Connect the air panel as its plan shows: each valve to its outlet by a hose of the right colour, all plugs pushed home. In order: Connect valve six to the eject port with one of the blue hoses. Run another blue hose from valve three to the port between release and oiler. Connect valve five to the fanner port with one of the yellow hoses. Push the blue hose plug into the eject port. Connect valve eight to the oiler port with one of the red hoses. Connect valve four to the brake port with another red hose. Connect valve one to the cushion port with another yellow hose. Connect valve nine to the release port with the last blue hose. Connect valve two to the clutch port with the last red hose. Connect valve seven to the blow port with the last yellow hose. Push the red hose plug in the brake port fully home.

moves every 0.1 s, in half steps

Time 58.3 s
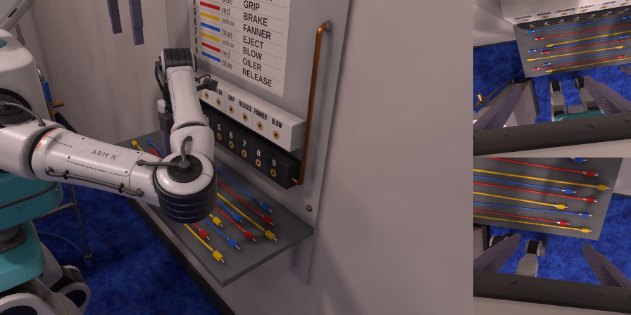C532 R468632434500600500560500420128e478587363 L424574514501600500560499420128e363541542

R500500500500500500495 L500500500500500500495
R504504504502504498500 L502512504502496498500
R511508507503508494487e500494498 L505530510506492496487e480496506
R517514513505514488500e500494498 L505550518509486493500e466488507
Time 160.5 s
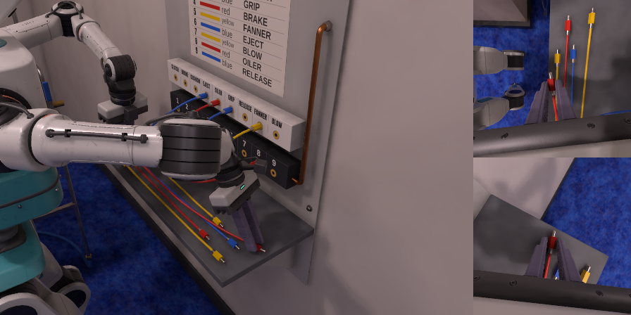C532 R509671419533592479446500416020e480573368 L417654496489599510568500573014e375569546

hold
hold
R500502500
R500504498498502500480
R500504498
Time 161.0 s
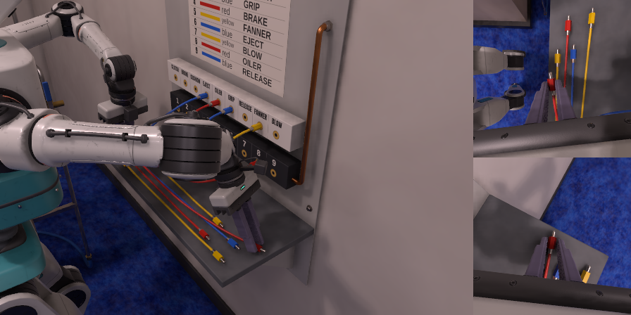C532 R509672419533592478445500416020e480574368 L417654496489599510568500573014e375569546

R498502500500500500500
hold
R500500500
hold
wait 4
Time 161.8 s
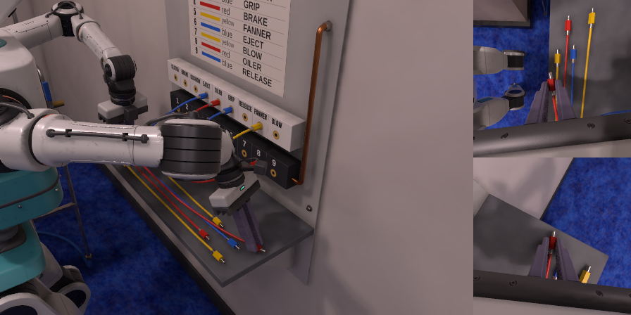C532 R509672419533592478445500416014e480574368 L417654496489599510568500573014e375569546

R492480499500494500500 L500488504500506500500
R480458500500484498500 L499474508500512500500
R470440500500478498500 L495464512500518500500
R462432499498474498500 L495458514500524500500
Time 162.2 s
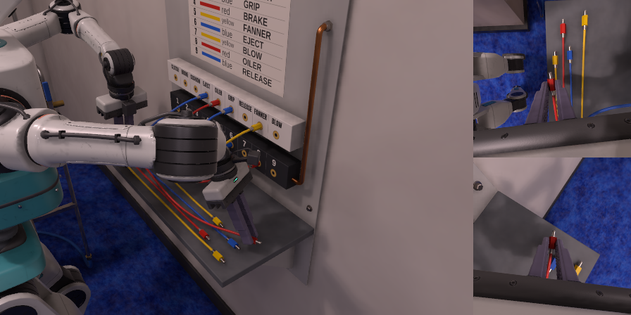C532 R505664419536591482454501411014e478571363 L416649498490599511574500567014e373566547

R458434499498470500500 L497458518500528500500
R454442502498470500500 L498462522500530502500
R452446504498472500500e488478475 L498464522500534502500
R450450506498472500500 L496466526502534500500
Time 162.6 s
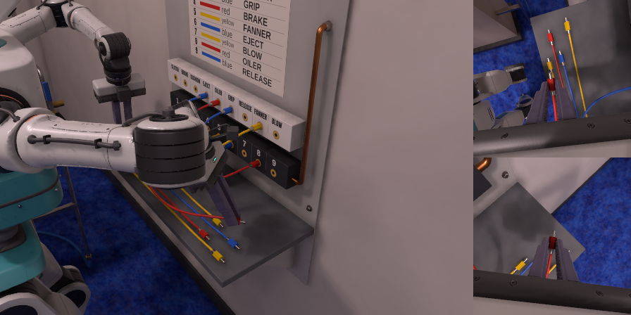C532 R495650419540591490476500403014e475566355 L416640503493599513588500548014e369562549

R451452510500472502500 L498466526502534500500
R453452514500472502500 L498466526500534500500
R459452519498474500500 L500464528500534500500
R462452527500476500500 L500464530500532500500
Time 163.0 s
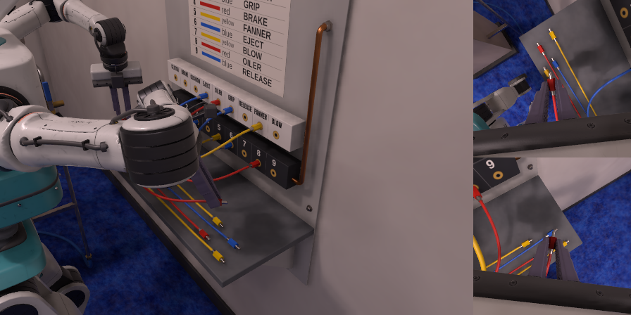C532 R485639423541591499497500400014e473563352 L415632509497599515597499522014e363559551

R460450531500476502500 L500462530500532500500
R461448535500476502500 L502458530500534500500
R459446539500476500500e498460526 L507456534500536502500
R459446541500478500500e496458528 L509456535500534502500e476486502
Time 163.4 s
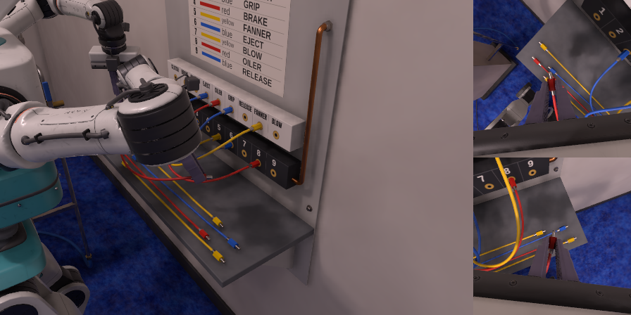C532 R476627431541591507516500401014e473556356 L416623516501599514600500496014e356557553

R458450546502478502500e497460534 L507456536502534500500e476486502
R458454548502478502500 L507458536502534500500e476490504
R458460550500480500500 L509462535500532500500
R456466554498482500500 L509466533500530500500
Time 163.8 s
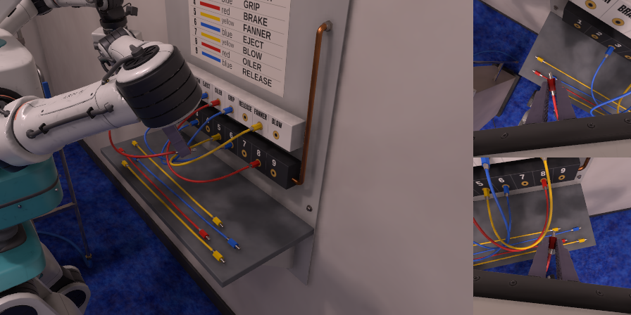C532 R466617441539591513532500405014e472547365 L418614524504599514596500471014e351555553

R455472558498482500500 L509468535500530500500
R453478562496482498500 L509470537500530500500
R451484566496482498500e487460587 L511472537500528500500
R450486572496484498500e481464592 L513476537502526500500
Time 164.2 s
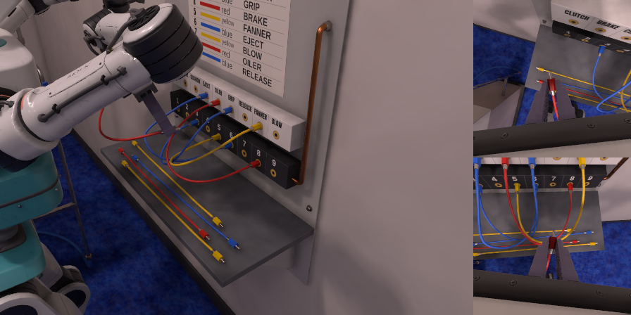C532 R456612455538591515544497410014e471538383 L420607532507599512587500450014e349555554

R448488577496484496500e476472596 L513478537502526500500
R448492577494484497500e468480597 L513480535500524500500
R450494576494486497500e464484593 L511482533500520498500
R452498576494488497500 L510484529502518498500
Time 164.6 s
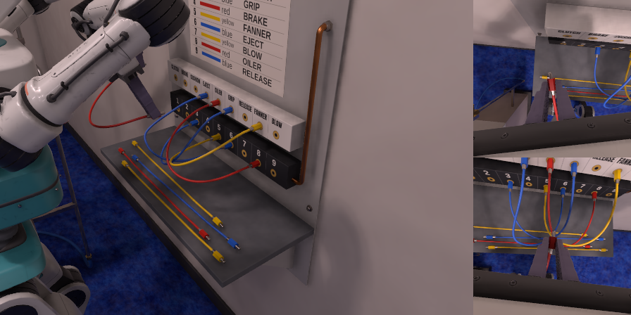C532 R445610473539591515554490416014e464533405 L423602540510599510576499435014e348555554

R454506580492490495500 L510486525502516500500
R457514584491492493500 L508490523500514500500
R461524585489492491500 L508492521500512500500
R471532581489492489500 L506492520500510500500
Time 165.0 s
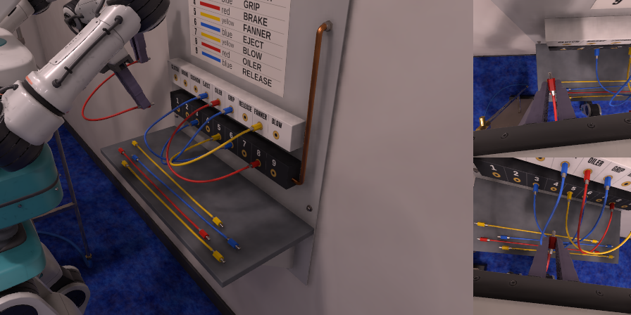C532 R435613491542590509558480421014e453535428 L425600545511599510568500427014e348555554

R489540561489494489500 L505494516500510500500
R510546543487496489500 L507498513500508500500
R529562534485498487500 L507500509502508500500
R540574529485500485500e482566550 L507500509502508500500
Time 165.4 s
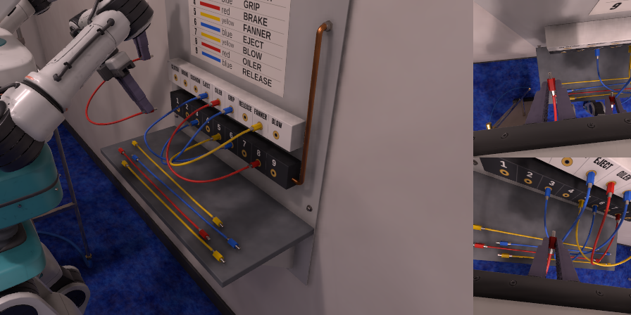C532 R436624502550587500558466426014e443544443 L426599548512599509563500422014e349555554

R548568526489498489500e503572534 L505500508500506500500
R556556523496498494500e521566514 L504500506
R571544510500500498500e536546495 L504498502
R584536499 L504498502
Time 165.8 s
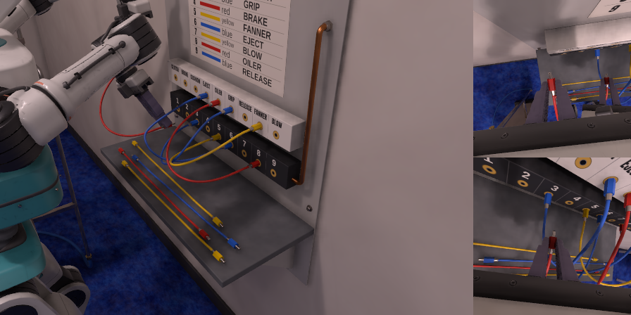C532 R449637507554584495556459428014e446558447 L427599550512599509561500420014e350555554

R588530501
R583526507
R563518513 L500502502
R542510517
